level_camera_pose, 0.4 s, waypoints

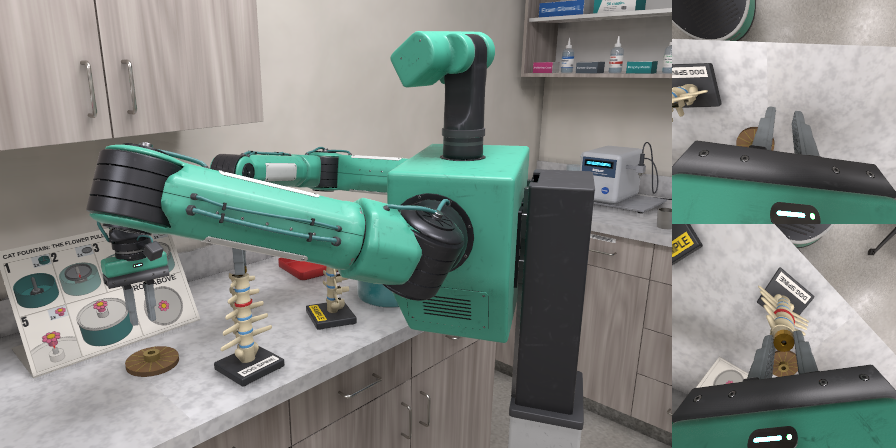R -218 431 1164, 1 100 0, 5 0 -100, 25. L -382 467 1001, 5 100 -7, -84 0 -55, 22. Base. Camera 679, -1 28 96, 100 3 0
R445608541501600500505500400025 L405617500505600493416500445022 B500500500

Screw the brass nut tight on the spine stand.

R445608541501600500480501402019 L404617500505600493417500445022
